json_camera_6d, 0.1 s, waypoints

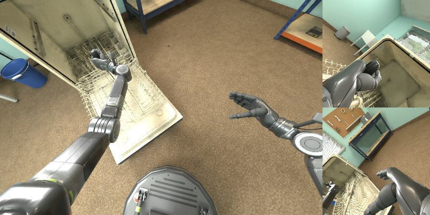R 293 -12 440, -90 -12 42, 33 -81 49, 96, tips 15 -12 123, 21 106 124, 4 106 125, -13 107 122, -28 104 102. L -359 -321 612, -33 -87 36, 94 -31 12, 0, tips 32 -65 107, 20 -41 67, 5 -38 66, -10 -37 59, -20 -30 64. Camera 800, -11 -41 -91
{"right": {"position": [0.293, -0.012, 0.440], "rotation": [-0.282, -0.579, -0.765, 0.333, -0.807, 0.488], "gripper": 0.096, "thumb": [0.015, -0.012, 0.123], "index": [0.021, 0.106, 0.124], "middle": [0.004, 0.106, 0.125], "ring": [-0.013, 0.107, 0.122], "little": [-0.028, 0.104, 0.102]}, "left": {"position": [-0.359, -0.321, 0.612], "rotation": [-0.003, -0.381, -0.924, 0.942, -0.310, 0.125], "gripper": 0.000, "thumb": [0.032, -0.065, 0.107], "index": [0.020, -0.041, 0.067], "middle": [0.005, -0.038, 0.066], "ring": [-0.010, -0.037, 0.059], "little": [-0.020, -0.030, 0.064]}}

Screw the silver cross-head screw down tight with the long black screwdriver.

{"right": {"position": [0.292, -0.012, 0.439], "rotation": [-0.290, -0.583, -0.759, 0.335, -0.805, 0.490], "gripper": 0.096, "thumb": [0.015, -0.012, 0.123], "index": [0.021, 0.106, 0.124], "middle": [0.004, 0.106, 0.125], "ring": [-0.013, 0.107, 0.122], "little": [-0.028, 0.104, 0.102]}, "left": {"position": [-0.369, -0.314, 0.612], "rotation": [-0.008, -0.400, -0.917, 0.878, -0.441, 0.185], "gripper": 0.000, "thumb": [0.030, -0.081, 0.094], "index": [0.020, -0.041, 0.060], "middle": [0.005, -0.040, 0.062], "ring": [-0.009, -0.040, 0.056], "little": [-0.020, -0.030, 0.064]}}
